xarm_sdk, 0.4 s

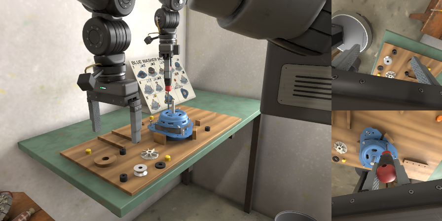R 561 -183 250, -2 0 -100, 36 -93 0, 31. L 420 271 205, 0 0 -100, 100 1 0, 110. Base. Camera 39 647 430, 51 -80 -32, -84 -54 -1
right.set_servo_cartesian([560.9, -182.9, 250.4, -179.8, 1.2, 21.2])
right.set_gripper_position(239)
left.set_servo_cartesian([420.0, 271.1, 204.8, 180.0, 0.1, 90.3])
left.set_gripper_position(850)
base.move(0.0, 0.0, 0.0)

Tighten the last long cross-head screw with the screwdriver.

right.set_servo_cartesian([561.3, -183.0, 248.2, -180.0, 0.8, -37.3])
right.set_gripper_position(3)
left.set_servo_cartesian([420.3, 271.0, 204.7, 180.0, 0.1, 90.3])
